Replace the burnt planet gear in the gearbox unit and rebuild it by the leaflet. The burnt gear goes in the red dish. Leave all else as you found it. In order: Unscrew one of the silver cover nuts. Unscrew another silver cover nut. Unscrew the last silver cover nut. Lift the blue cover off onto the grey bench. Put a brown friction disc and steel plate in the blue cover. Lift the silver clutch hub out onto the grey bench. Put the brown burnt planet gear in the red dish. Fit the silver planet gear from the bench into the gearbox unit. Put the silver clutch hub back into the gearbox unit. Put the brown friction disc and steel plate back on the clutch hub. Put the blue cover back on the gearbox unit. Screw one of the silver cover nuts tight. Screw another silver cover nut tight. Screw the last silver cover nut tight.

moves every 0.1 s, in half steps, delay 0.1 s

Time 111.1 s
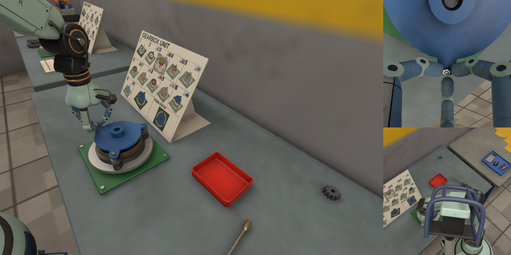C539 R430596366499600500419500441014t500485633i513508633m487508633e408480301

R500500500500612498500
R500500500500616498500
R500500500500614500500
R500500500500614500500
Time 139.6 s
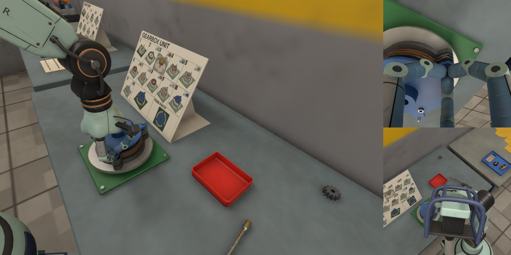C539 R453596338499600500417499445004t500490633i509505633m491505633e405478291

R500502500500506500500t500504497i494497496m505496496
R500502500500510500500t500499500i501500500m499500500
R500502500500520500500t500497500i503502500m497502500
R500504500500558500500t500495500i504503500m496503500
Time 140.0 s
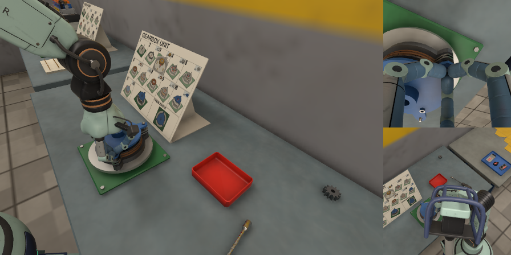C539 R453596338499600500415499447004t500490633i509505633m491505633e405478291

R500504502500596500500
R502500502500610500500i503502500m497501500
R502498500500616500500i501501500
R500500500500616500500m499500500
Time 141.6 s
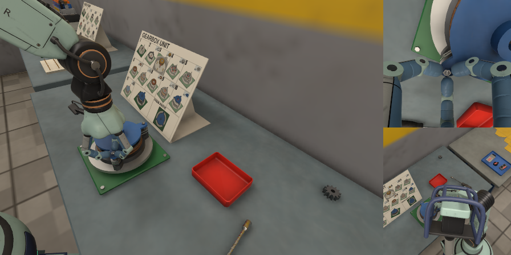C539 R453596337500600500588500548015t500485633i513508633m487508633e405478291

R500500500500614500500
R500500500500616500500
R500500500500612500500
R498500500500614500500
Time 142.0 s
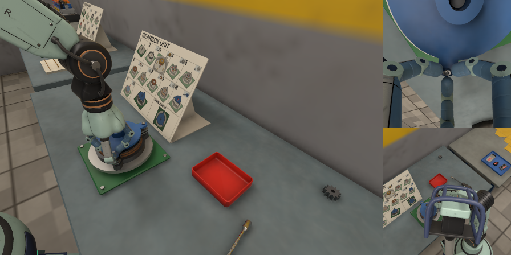C539 R452596338500600499594500465015t500485633i513508633m487508633e405478291

R498500500500614498500
R500500500500614498500
R500500500500606500500
R500500500500566500500
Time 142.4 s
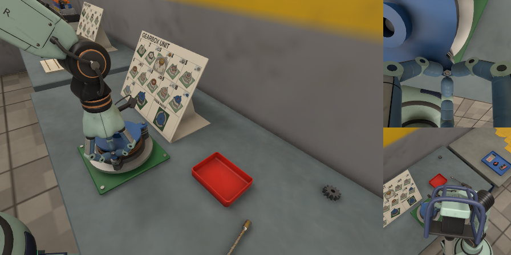C539 R452596338500600499534499406015t500485633i513508633m487508633e405478291

R500500500500524500500
hold
hold
R502498500500498500500t500505500i495497500m505497500
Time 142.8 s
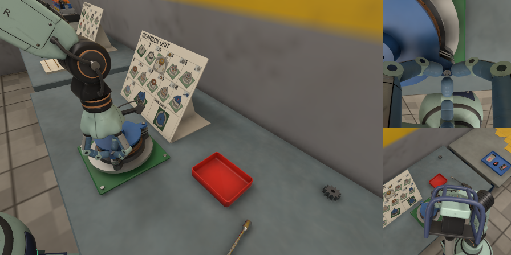C539 R452596338500600499505499400015t500485633i513508633m487508633e405478291

R502498500500496500500
R502500500500484500500t500505500
R500500500500468500500t500505500i495497499m505497499
R500500500500436500500t500500499i495497500m501500500
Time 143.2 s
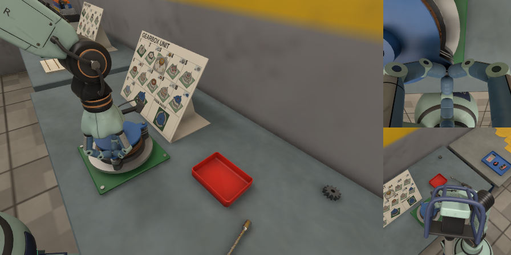C539 R453596338500600499514500401006t500489633i509505633m490505633e405478291

R500502500500404500500t500501499i498499499m503499498
R500504500500390500500t500503497i496497496m505497496
R498504500500386500500t500504497i496497495m506497495
R500504500500386500500m505497496
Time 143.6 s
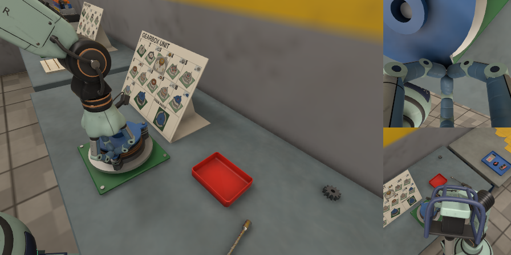C539 R453596338500600500574499433005t500489633i508504633m491505633e405478291

R500502500500386500500i494497496m505496496
R500502500500386500500t500505498i493497496m506496496
R500502500500386500500t500505497i493497495m506495495
R502502500498386500500
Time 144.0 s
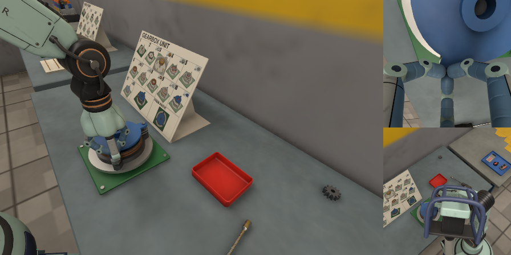C539 R453596338501600500600499502005t500489632i508504633m491505633e405478291

R502502500498386500500
R502502498500388502500
R502502498500388502500
R502502498500390500500t500506496i492497494
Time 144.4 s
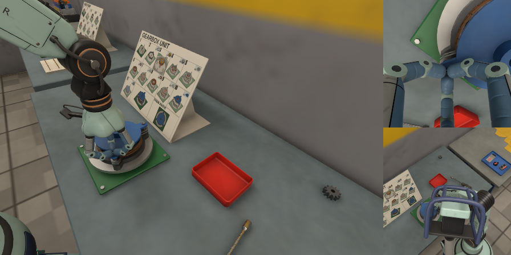C539 R453596338500600500555500583005t500489632i509504633m491505632e405478291

R502502498500388500500
R502502500500388500500
R502502500500388500500
R502500500500386500500
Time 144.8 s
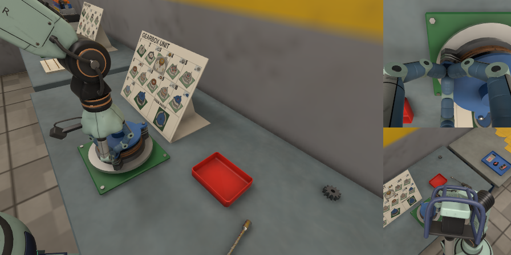C539 R453596338500600500474500597005t500490632i509505633m491506632e405478291

R504500499500388500500
R502500500500386500500
R502500500500386500500
R502502500500386500500
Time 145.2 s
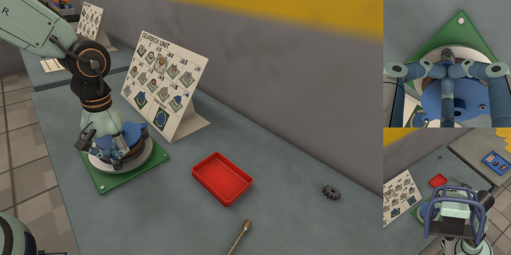C539 R453596338500600500411500545005t500490632i509505633m491506633e405478291

R502502500500386500500
R502502500500388500500
R500502500500394500500
R500502500500434500500t500505497i491496494m506493495
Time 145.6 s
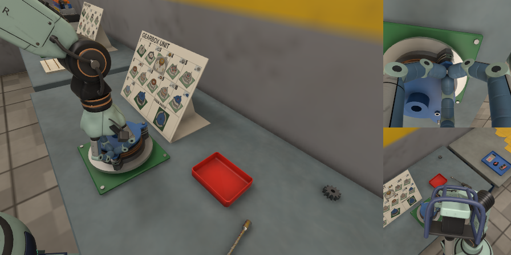C539 R453596338499600500407499463005t500490632i509505633m491506632e405478291

R500502500500478500500
hold
R500502500500500500500
hold
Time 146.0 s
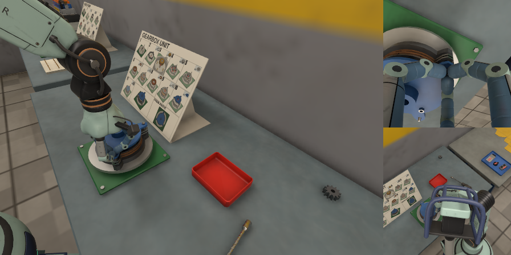C539 R453596338500600500416499445005t500490632i509505633m491506633e405478291

Rt500504498i493497496m505495497
R500502500500504500500t500501499i498499499m502498499
R500502500500506500500t500499500i501501500m499501500
R500502500500510500500t500497500i503502500m497502500
R502502500500520500500t500496500i504502500m496502500
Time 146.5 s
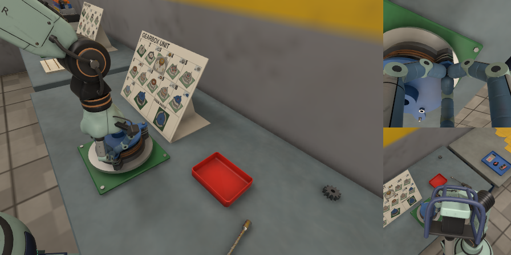C539 R453596338500600500416500447005t500490632i509505633m491506633e405478291

R502502500500556500500i504502500
R500500500500594500500t500498500
R500500500500612500500t500499500
R500500500500614500500
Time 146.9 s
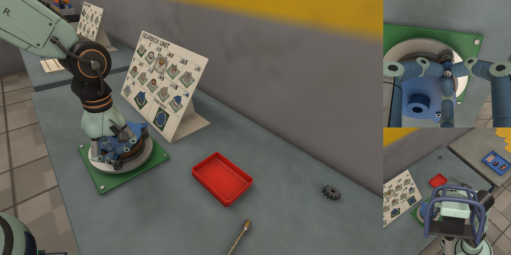C539 R453596338500600500401500485013t500486632i512507633m487508633e405478291

R500500502500614500500
R498500502500614500500
R498500500500616500500
R500500500500614500500
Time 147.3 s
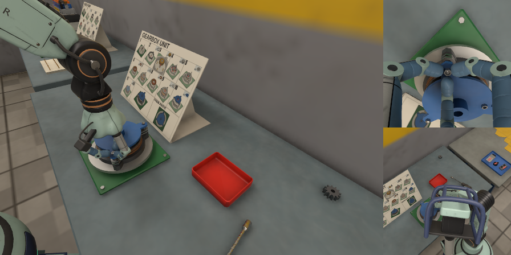C539 R453596338500600500424500565014t500485632i513507633m487508633e405478291

R502500500500616500500
R500500500500616500500
R500500498500616500500
R502500498500616500500
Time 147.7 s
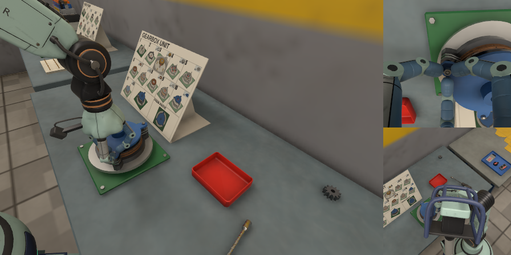C539 R453596338500600500499500600014t500485632i513507633m487508633e405478291

R502498500500612500500
R500498502500614500500
R498500500500614500500
R500500500500612500500
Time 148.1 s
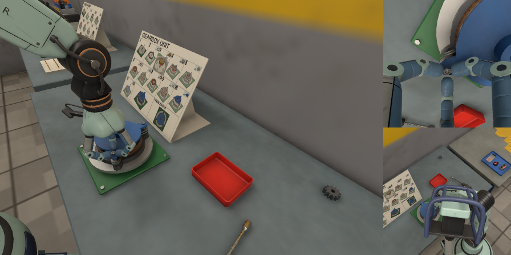C539 R453596337501600500576500565014t500485632i513507633m487508633e405478291

R500500500500616500500
R500500498500616500500
R500500498500614500500
R500500500500612500500
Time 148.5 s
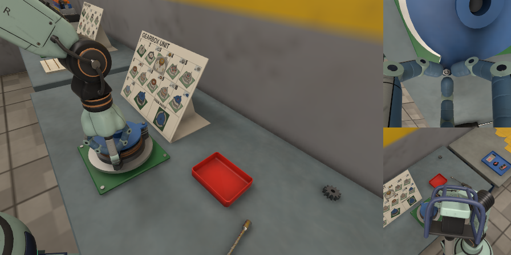C539 R453596337500600499599500485014t500485632i513507633m487508633e405478291

R498500500500616500500
R498500500500614498500
R500500500500614498500
R500500500500608500500
